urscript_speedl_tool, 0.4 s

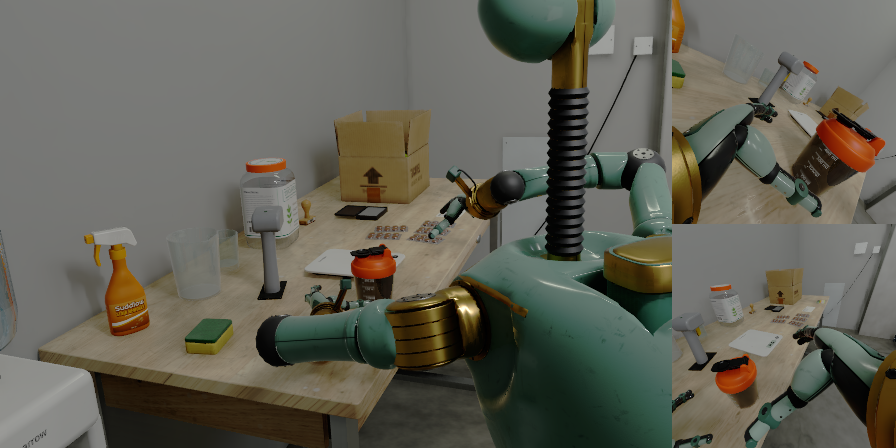R 167 369 1194, -71 66 26, 32 -3 95, 81, tips 13 -29 92, 18 108 92, 4 109 93. L -15 506 1204, 62 17 76, 78 0 -63, 81, tips 13 25 95, 18 -104 95, 3 -104 96. Camera 575, -2 28 96, 100 7 0

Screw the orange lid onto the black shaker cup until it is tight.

speedl(in_tool([-0.001, 0.000, -0.001, 0.00, 0.00, 0.00]), a=5) # right
rq_move(0) # right
set_thumb([0.000, 0.000, 0.000]) # right
set_index([0.000, 0.000, 0.000]) # right
set_middle([0.000, 0.000, 0.000]) # right
speedl(in_tool([0.018, -0.001, -0.053, 0.00, 0.00, 0.00]), a=5) # left
rq_move(0) # left
set_thumb([0.000, 0.000, 0.000]) # left
set_index([0.000, 0.000, 0.000]) # left
set_middle([0.000, 0.000, 0.000]) # left
